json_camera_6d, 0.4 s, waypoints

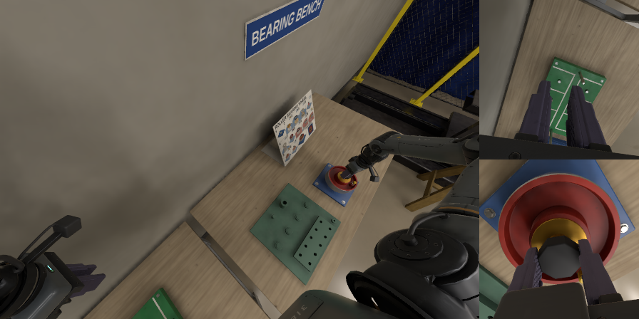R 576 79 853, 0 52 86, 94 -30 17, 42. L -310 245 331, 0 51 86, 86 44 -27, 21. Base. Head -34 59. Camera 1762, 0 -51 -86
{"right": {"position": [0.576, 0.079, 0.853], "rotation": [-0.344, -0.803, 0.486, 0.939, -0.297, 0.174], "gripper": 0.042}, "left": {"position": [-0.310, 0.245, 0.331], "rotation": [0.515, -0.737, 0.439, 0.857, 0.440, -0.266], "gripper": 0.021}, "base": [0.000, 0.000, 0.000], "head": [-0.602, 1.031]}

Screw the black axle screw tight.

{"right": {"position": [0.576, 0.079, 0.853], "rotation": [0.468, -0.756, 0.457, 0.884, 0.399, -0.244], "gripper": 0.032}, "left": {"position": [-0.310, 0.245, 0.331], "rotation": [0.515, -0.737, 0.439, 0.857, 0.440, -0.266], "gripper": 0.021}, "base": [0.000, 0.000, 0.000], "head": [-0.602, 1.031]}
